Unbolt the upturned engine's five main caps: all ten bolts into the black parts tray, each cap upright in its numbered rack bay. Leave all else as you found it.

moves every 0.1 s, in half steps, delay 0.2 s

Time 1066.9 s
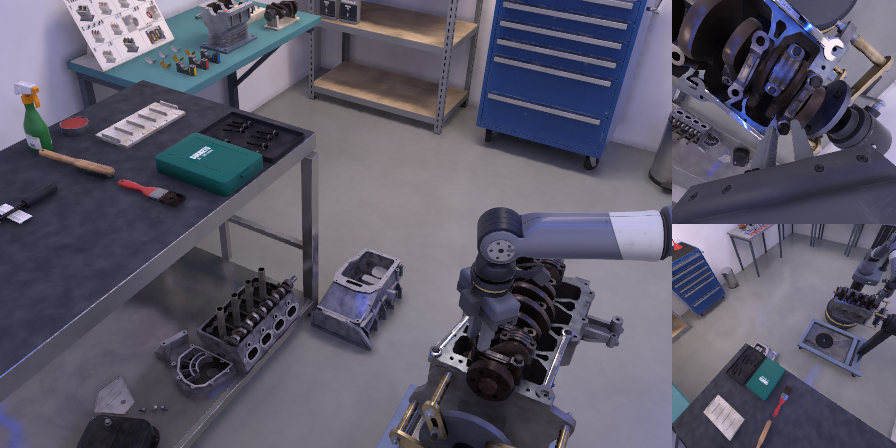C536 R565712450500600500520500402022e646634436

R504498503500608500500
R502498502500606502500
R502498500500608502500
R504498501500608500500
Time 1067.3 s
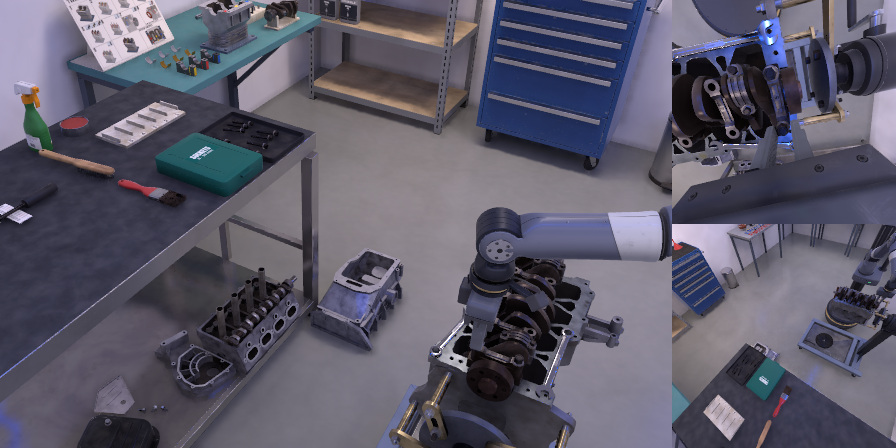C536 R565712451500600500444500417022e646634436

R504498501500606500500
R502498500500608502500
R504496501500608502500
R504498501500608500500
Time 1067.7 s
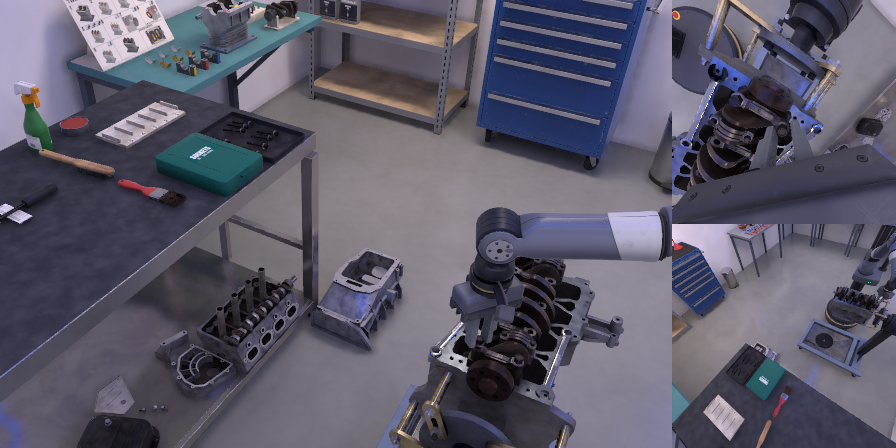C536 R565712450500600500400500494022e646634436

R504498501500608500500
R502498500500608500500
R502498500500602502500
R504498501500562502500
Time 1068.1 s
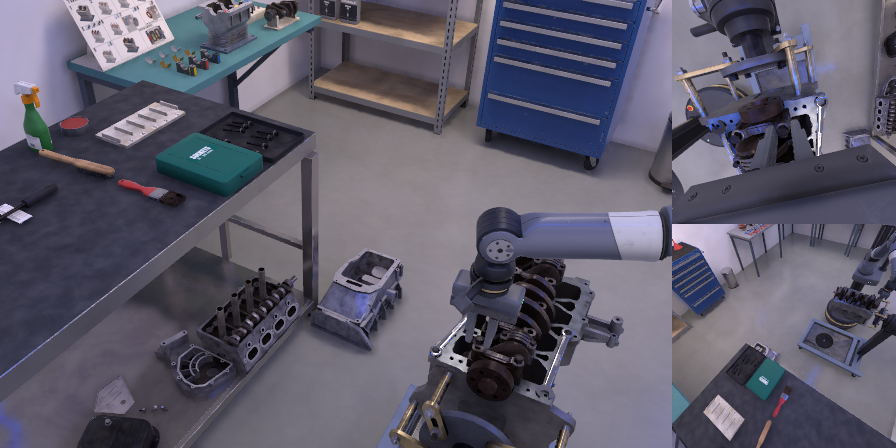C536 R565712451500600500420500561022e646634436

hold
R502498500500502500500
R502498500500500500478
hold
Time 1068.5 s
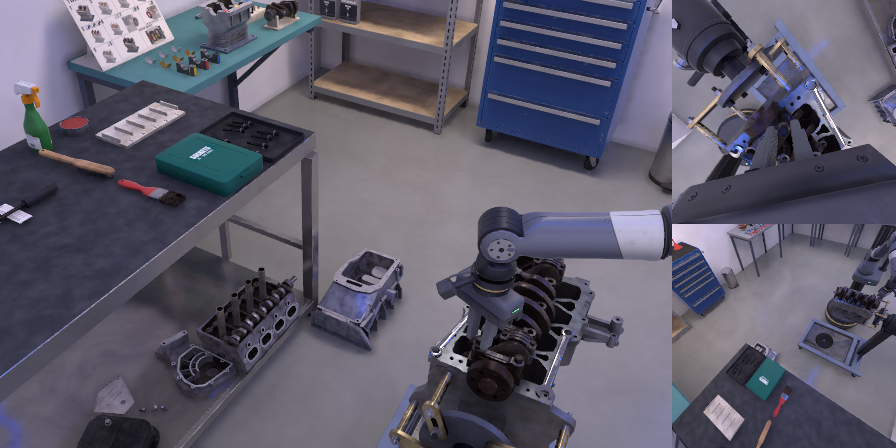C536 R565712451500600500440500580022e646633436

hold
hold
hold
hold
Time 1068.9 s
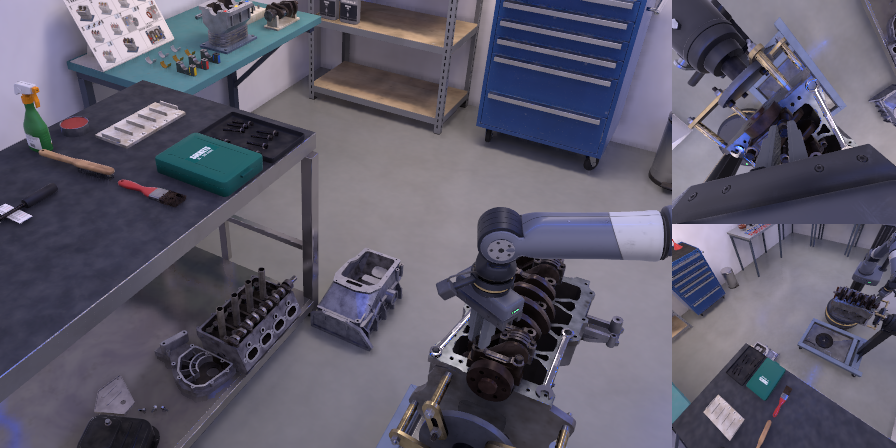C536 R565712450500600500440500580013e647633436

R502498502500454500500
R502498502500410500500
R502498502500392500500
R502498502500392500500
R502498502500392500500
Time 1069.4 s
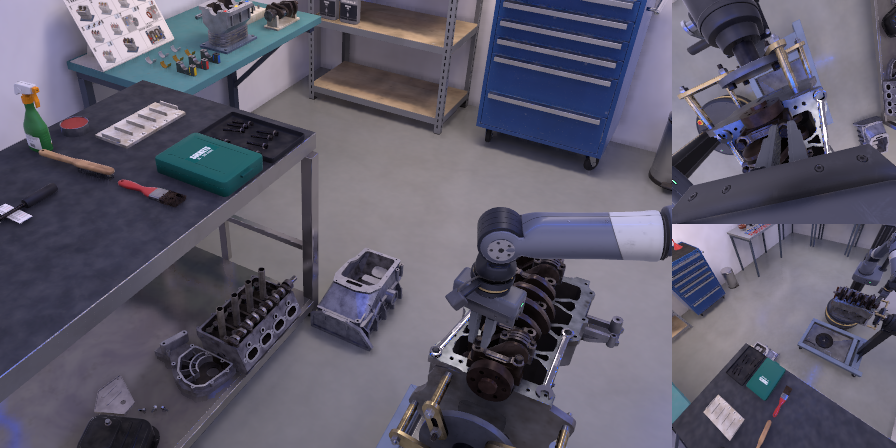C536 R565712450500600500408500539013e646634436

R500498502500390500500
R500498502500390500500
R500498502500390500500
R500498502500392502500
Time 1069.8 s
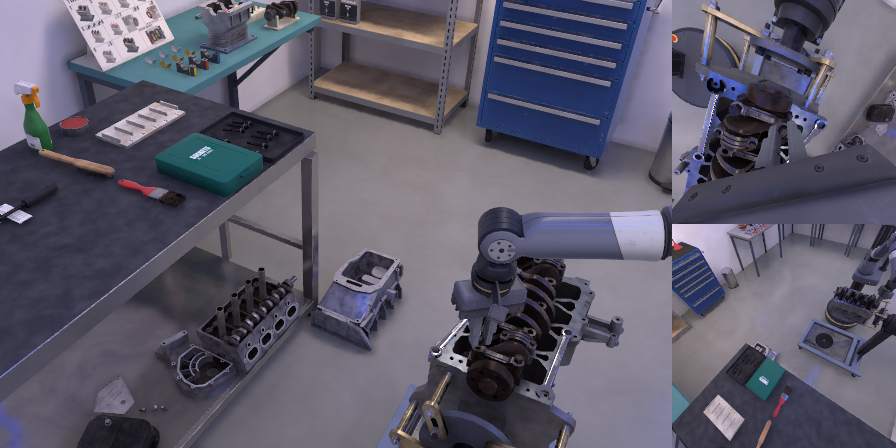C536 R566712450501600500408500461013e647633436

R497498504500390502500
R498498502500390500500
R498498502500392502500
R498498502500390502500
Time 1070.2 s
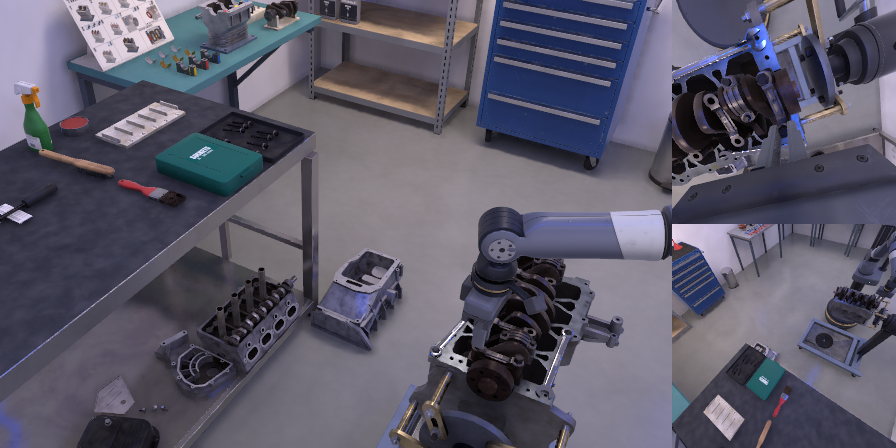C536 R566712450501600500464500407013e647633436

R498500502500390502500
R498500502500390502500
R498500500500390502500
R498498500500392502500
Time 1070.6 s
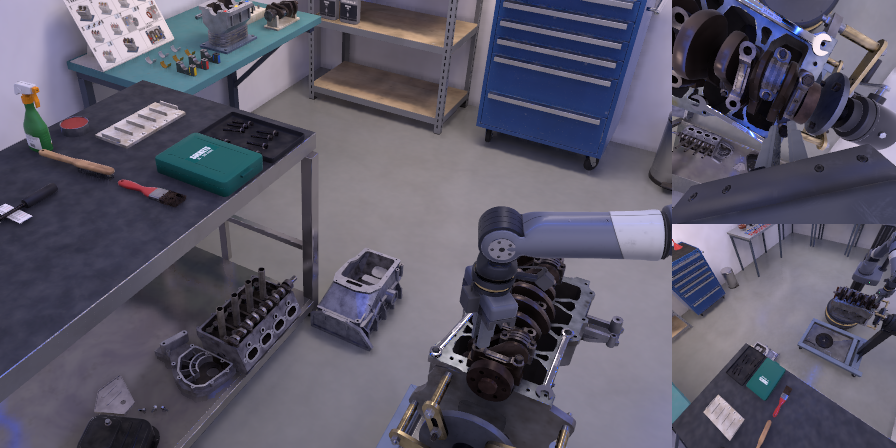C536 R566712451501600500551500414013e647633436

R498498500500392500500
R498498498500392500500
R498498498498390502500
R498498498498390502500
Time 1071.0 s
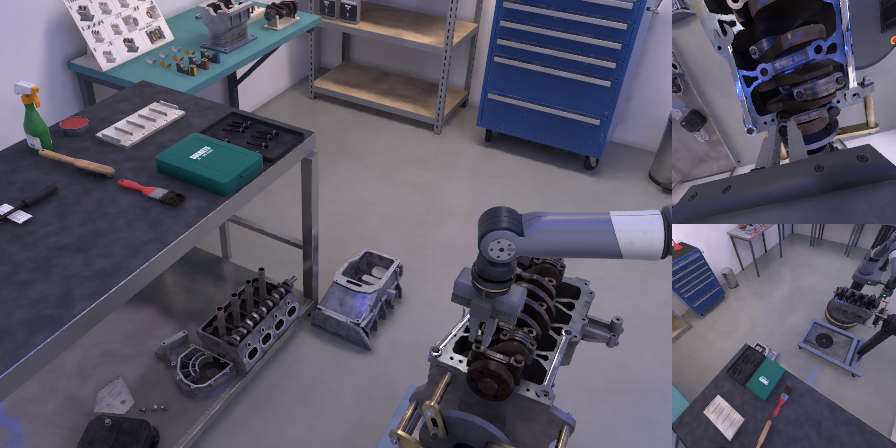C536 R566712451501600501595500468013e647633436

R498498498500392500500
R498498498500392500500
R500498498498390500500
R500498498498392502500
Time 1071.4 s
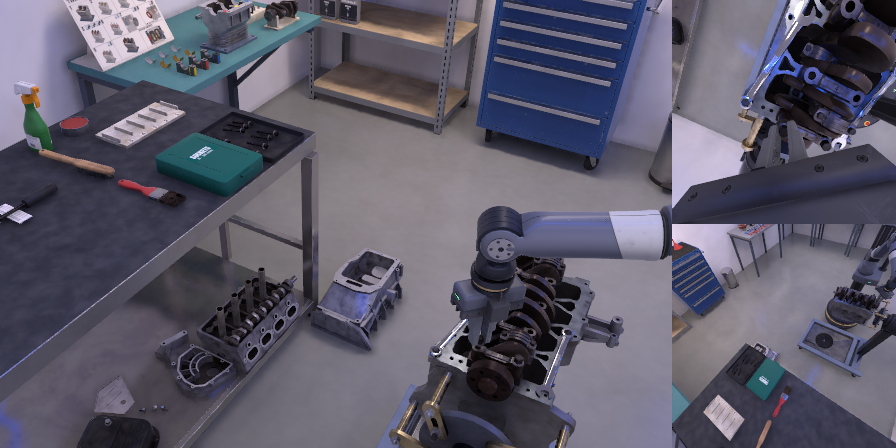C536 R565712451500600501589499546013e646634436

R502498498500398502500
R502498498500436500500
R502498498500478500500
hold
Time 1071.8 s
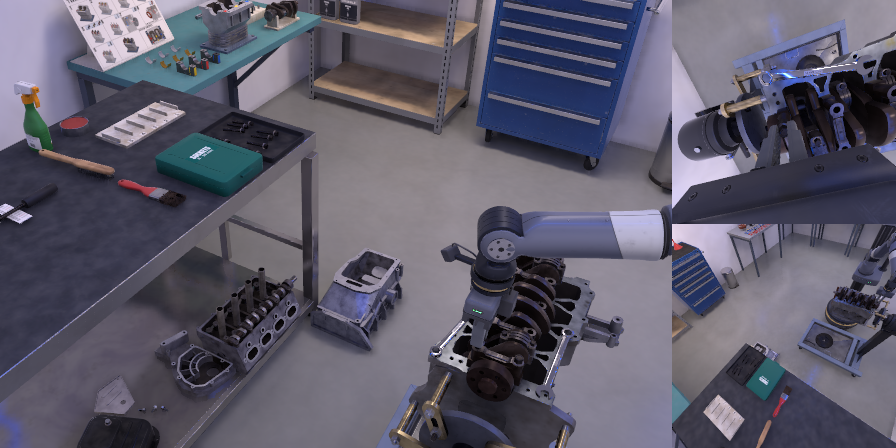C536 R565712451500600500540500591013e646633436

hold
R502498498500500500514
R502498498500500500509
hold
hold
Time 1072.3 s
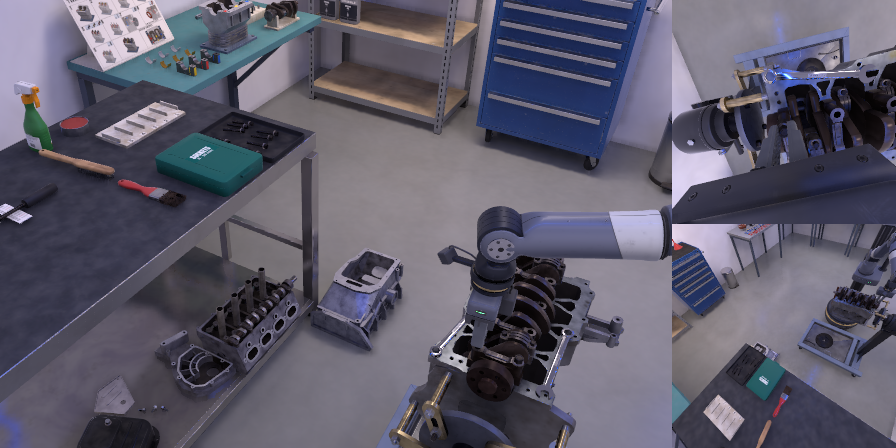C536 R565712450500600500539500592019e646634436

R504498501500524500500
R504498503500566502500
R502498502500598502500
R502498502500608500500
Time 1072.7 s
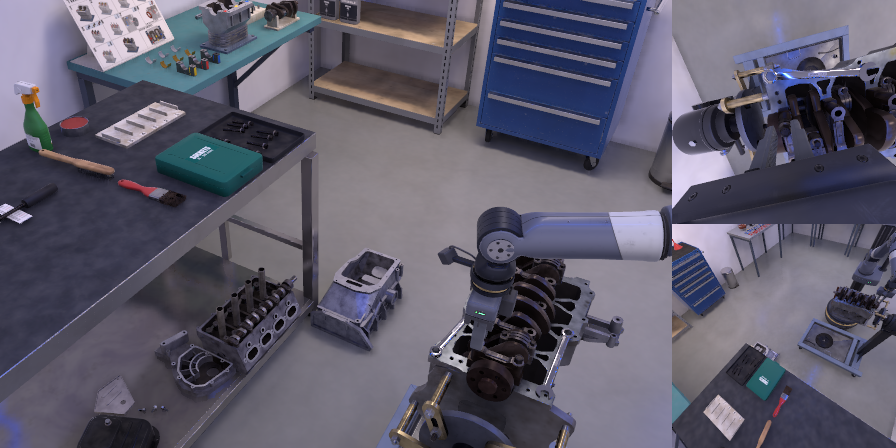C536 R565712450500600501551499586022e647633436

R502500500500608500500
R504500501500608500500
R504498501500608500500
R502498500500608500500
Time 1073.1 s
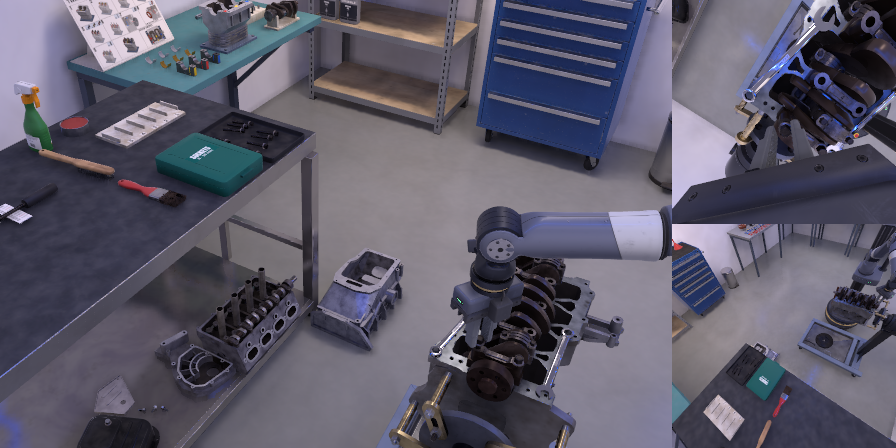C536 R565712451500600500597500524022e646634436

R502498500500608502500
R504498501500608502500
R504496501500608500500
R502498500500608500500
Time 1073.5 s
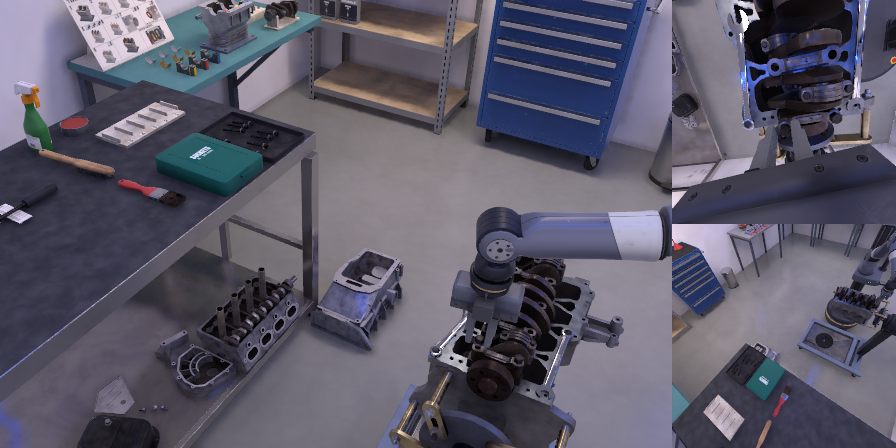C536 R565712450500600500585500447022e647633436

R502498500500608500500
R504498501500608500500
R502498500500608500500
R502498500500608502500
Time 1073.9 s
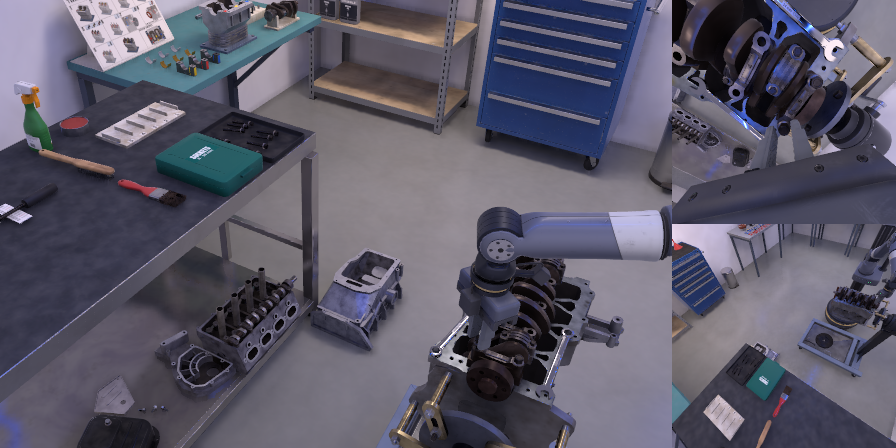C536 R565712450500600500520500402022e646634436

R502498500500608502500
R504498501500608500500
R504498501500608500500
R504498501500606502500
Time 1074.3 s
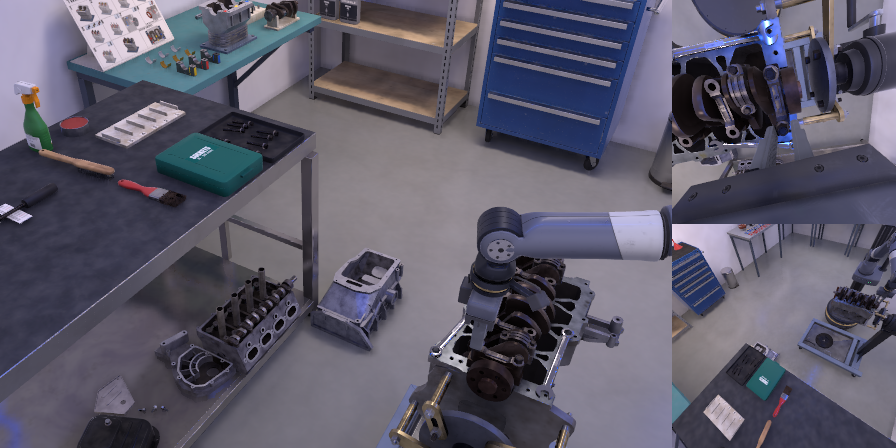C536 R565712450500600500443500418022e646634436

R502496500500608502500
R502496500500608500500
R502498500500608500500
R504498501500608502500
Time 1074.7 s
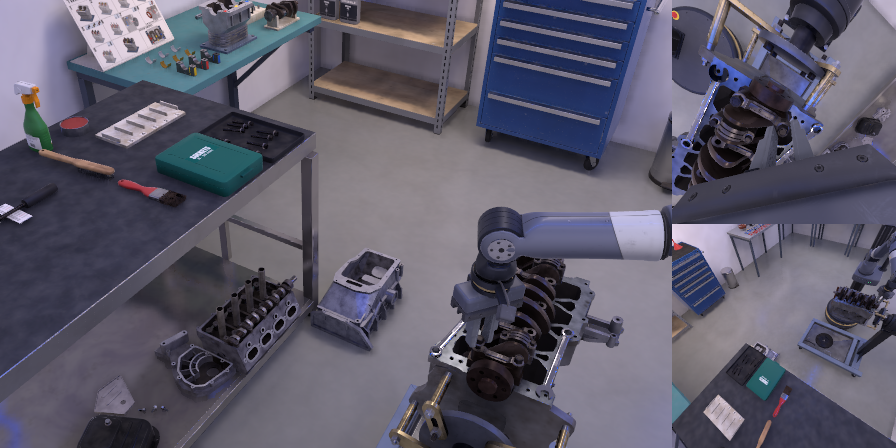C536 R565712450500600500401500484022e646634436

R504498501500608502500
R504498501500606500500
R502498500500584500500
R502498500500542500500
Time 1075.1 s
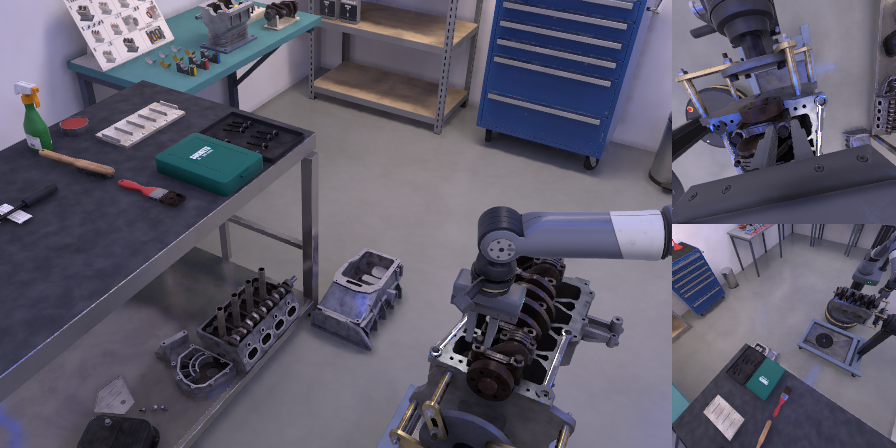C536 R565712450500600500420500559022e647633436

hold
hold
R504498501500500502478
hold
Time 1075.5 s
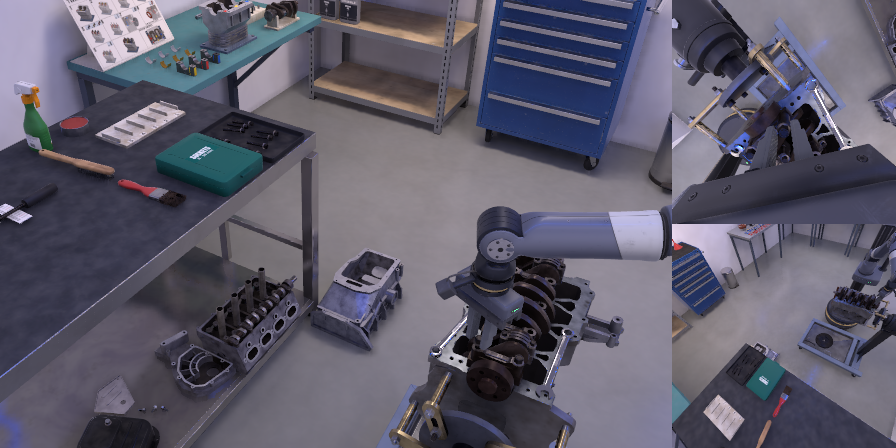C536 R565712450500600500440500580022e646634436

R502498500500500500500
hold
hold
hold
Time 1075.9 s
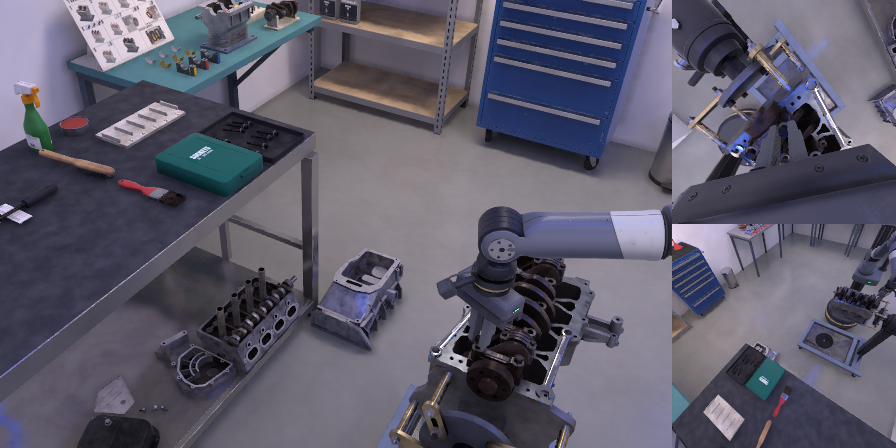C536 R565712450500600500440500580013e647633436

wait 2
R502498500500456500500
R502498500500410500500
R502498502500394500500
R502498502500392500500
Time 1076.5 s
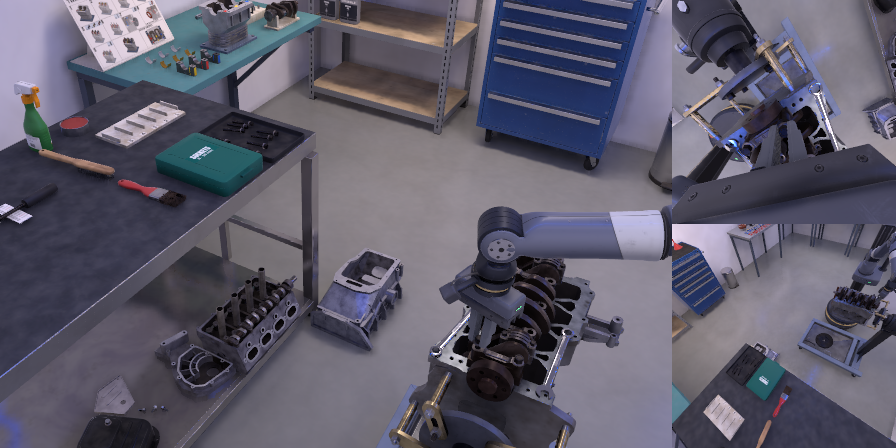C536 R565712450500600500418500557013e647633436

R500498502500394500500
R500498502500392500500
R500498502500392500500
R500498502500390500500
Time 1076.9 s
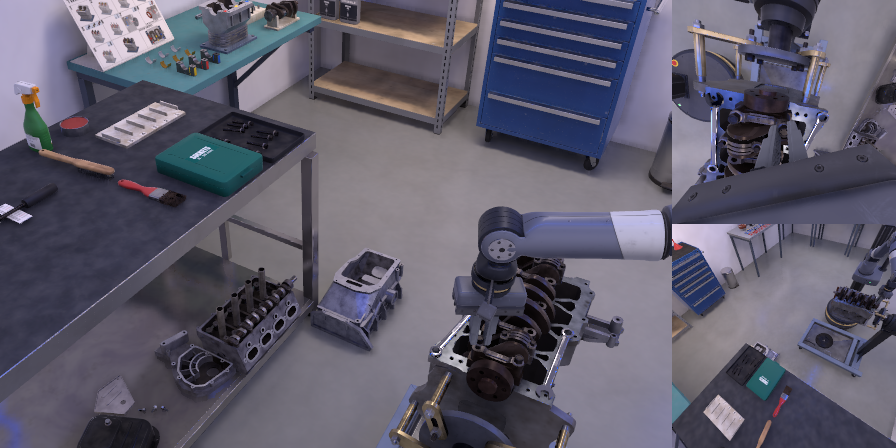C536 R566712450500600500404500471013e647633436

R500498502500392500500
R498498502500390500500
R498498502500390500500
R498498502500392502500
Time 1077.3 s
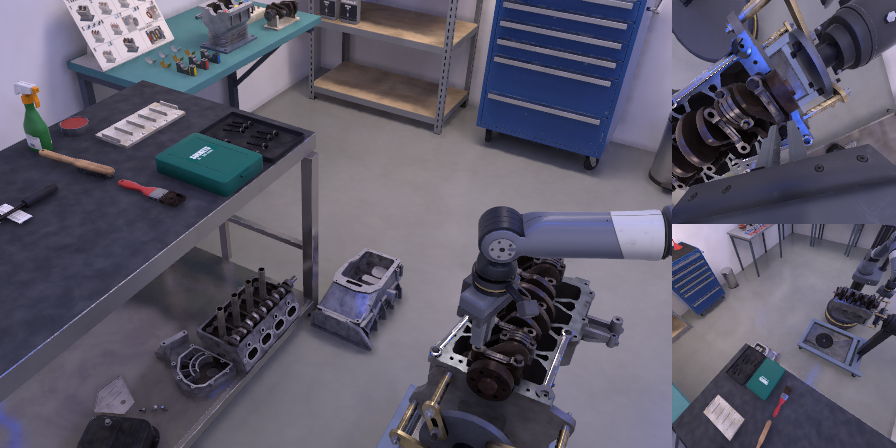C536 R566712450501600500447500415013e647633436

R498498502500392502500
R498498500500392502500
R498498500500392502500
R498498500500392500500
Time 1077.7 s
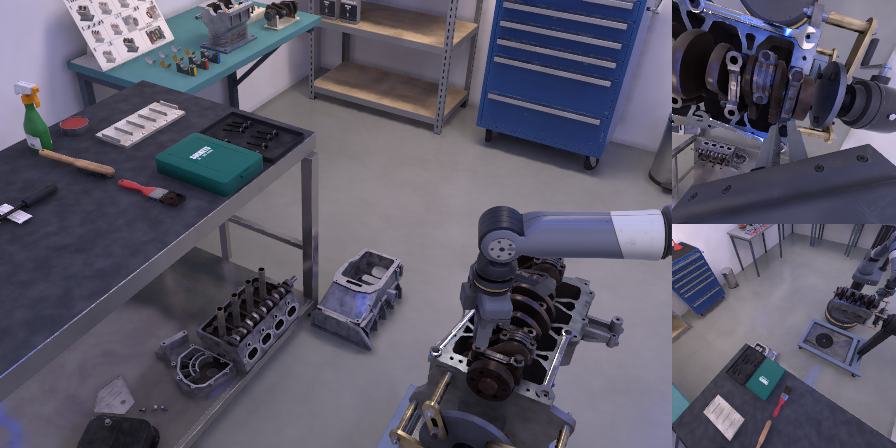C536 R566712450500600500524500403013e647633436

R498498500500392500500
R498500500498392502500
R498500500498390502500
R500498500500392500500
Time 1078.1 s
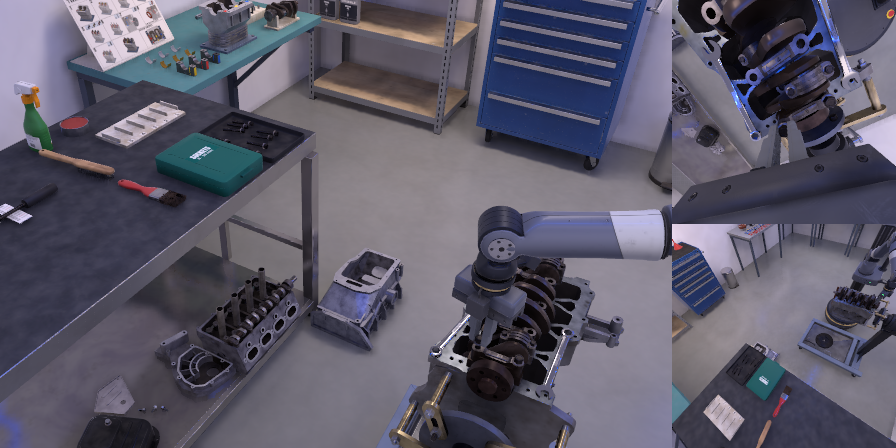C536 R566712451500600500587500450013e647633436

R500498498500392500500
R500498498500392500500
R500498498500390500500
R500498498498392500500
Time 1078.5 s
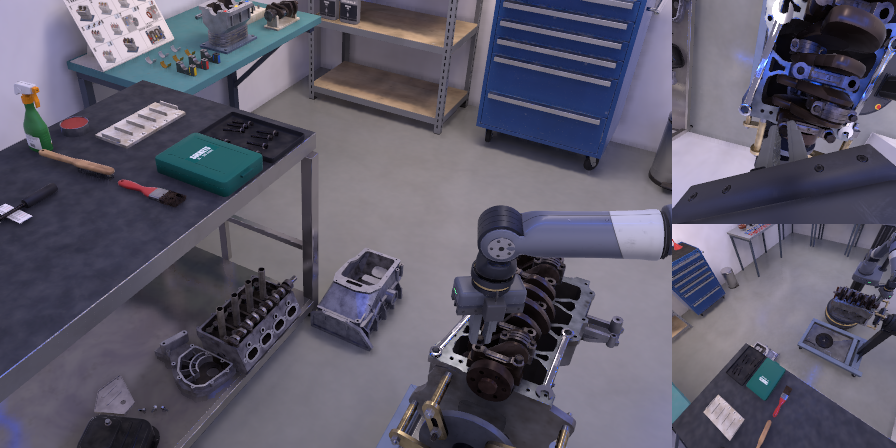C536 R566711451500600501593500537013e647633436

R500498498498392500500
R500498500500398500500
R500498500500436502500
hold
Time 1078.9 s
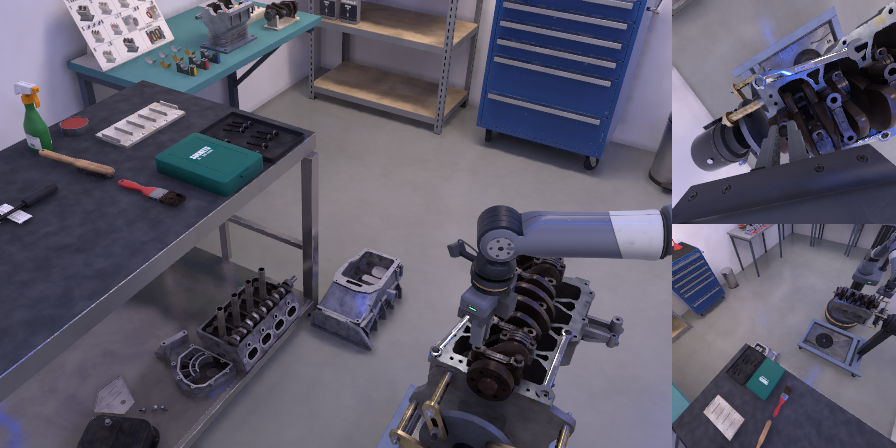C536 R565711451500600500543499590013e646634436

hold
R502498500500500500500
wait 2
R502498500500500500514
R502498500500500500509
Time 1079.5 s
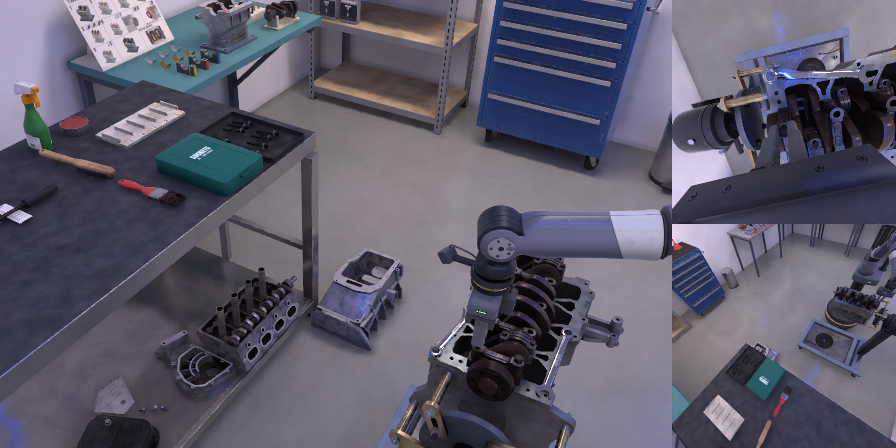C536 R565711451500600500539500592013e647633436

hold
hold
R502498500500508502500
R502498500500544502500
R504498501500584500500
